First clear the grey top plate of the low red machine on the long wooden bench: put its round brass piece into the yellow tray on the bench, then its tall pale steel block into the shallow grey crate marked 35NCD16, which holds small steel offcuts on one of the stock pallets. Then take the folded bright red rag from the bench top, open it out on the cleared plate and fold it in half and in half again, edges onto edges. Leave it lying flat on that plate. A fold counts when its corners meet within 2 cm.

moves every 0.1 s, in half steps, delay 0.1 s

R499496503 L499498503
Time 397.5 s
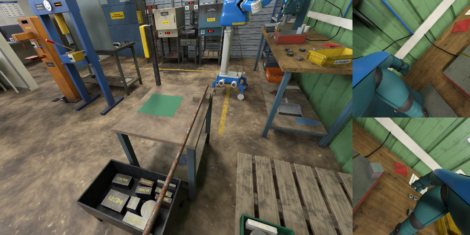C537 R805540727498600495590500455096t515488623i521606624m504606625e708522725 L868520833501600501410501544096t515512623i521394624m504394625e840506922

R501500509500498500500
R502504520500496500500
R510510540500492500500
R518516564500488500500
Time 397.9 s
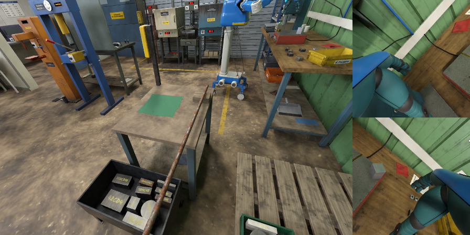C537 R806541729498600495590500457096t515488623i521606624m504606625e709522725 L868520833501600501410500544096t515512623i521394624m504394625e840506922

R524522579500486500500
R525526583500484500500
R525524583499484498500
R523524584499484498500
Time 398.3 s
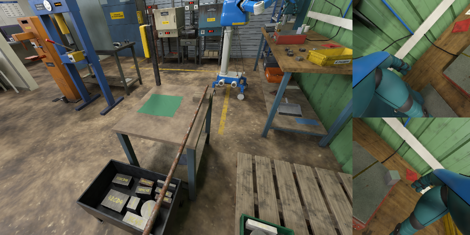C537 R811546745498600495594500467096t515488623i521606624m504606625e716526726 L868520833501600501410500544096t515512623i521394624m504394625e840506922

R523524584500484500500 L497496502
R522524583500484500500e558530514
R524524582500484500500
R525526583502484499500
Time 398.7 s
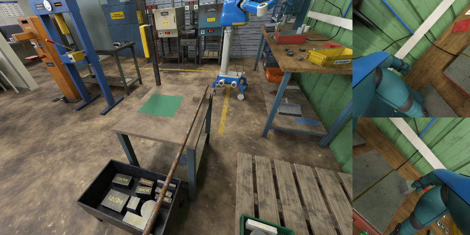C537 R817552761499600494597500477096t515488623i521606624m504606625e726530727 L868520833501600501410501544096t515512623i521394624m504394625e840506922

R525524583502484499500
R523524584500484500500
R524524582500484500500
R523526580500484500500e554528531
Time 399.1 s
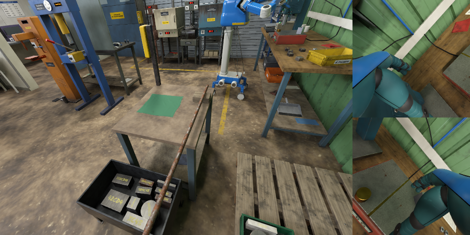C537 R822557778499600494599500488096t515488623i521606624m504606625e738535732 L868520833501600501410501544096t515512623i521394624m504394625e840506921

R523534573502486499500
R522544564502490499500
R520556553499494498500
R518564545
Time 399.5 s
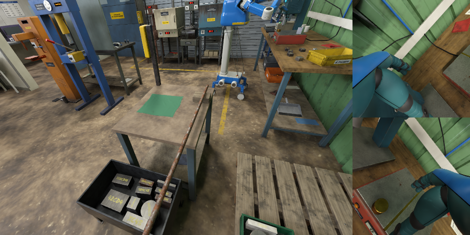C537 R828566792500600495600500497096t515488623i521606624m504606625e747540738 L868520833501600501410500544096t515512623i521394624m504394625e840506922

R512558532
R508542521
R502522511
R499508505
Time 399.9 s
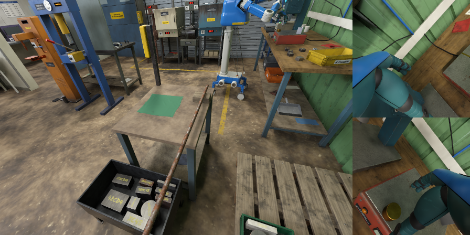C537 R831576798500600494600500497096t515488623i521606624m504606625e751546742 L868520833501600501410500544096t515512623i521394624m504394625e840506922

hold
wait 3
R497496499
R495494499
hold
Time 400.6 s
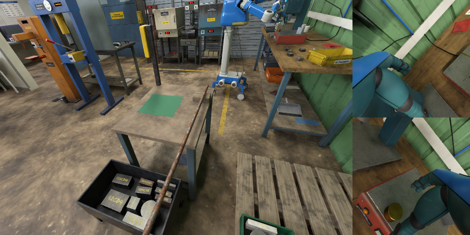C537 R831577798501600494600499497096t515488623i521606624m504606625e751547743 L868520833501600501410501544096t515512623i521394624m504394625e840506922

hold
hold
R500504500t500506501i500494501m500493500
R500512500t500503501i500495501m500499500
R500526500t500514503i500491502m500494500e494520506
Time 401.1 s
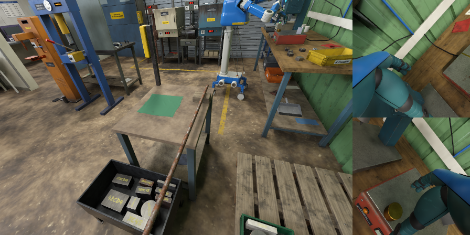C537 R831577798501600494600499497096t515489624i521604625m504605625e751547742 L868520833501600501410501544096t515512623i521394624m504394625e840506922

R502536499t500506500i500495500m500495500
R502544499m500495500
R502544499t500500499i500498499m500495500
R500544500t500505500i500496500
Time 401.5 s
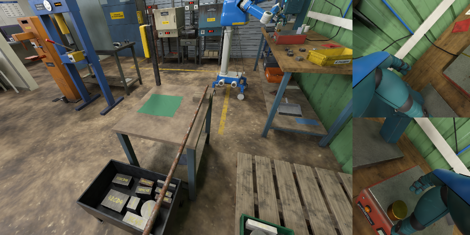C537 R832584798500600494600499497083t515499625i521595626m504598625e749551743 L868520833501600501410501544096t515512623i521394624m504394625e840506922

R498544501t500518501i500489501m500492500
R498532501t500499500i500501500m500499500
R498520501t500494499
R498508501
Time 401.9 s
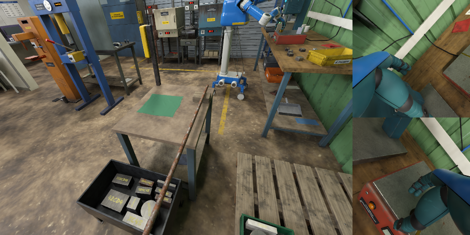C537 R832593798500600494600500497067t515509625i521588626m504592625e747554744 L868520833501600501410501544096t515512623i521394624m504394625e840506922

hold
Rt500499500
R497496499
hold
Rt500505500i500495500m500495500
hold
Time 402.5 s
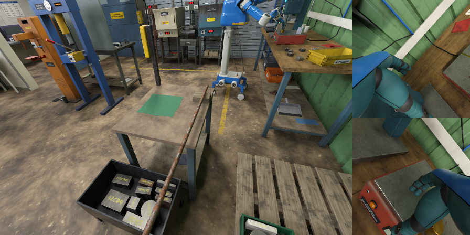C537 R832594798501600494600499497080t515499624i521594625m504594625e747555744 L868520833501600501410501544096t515512623i521394624m504394625e840506922

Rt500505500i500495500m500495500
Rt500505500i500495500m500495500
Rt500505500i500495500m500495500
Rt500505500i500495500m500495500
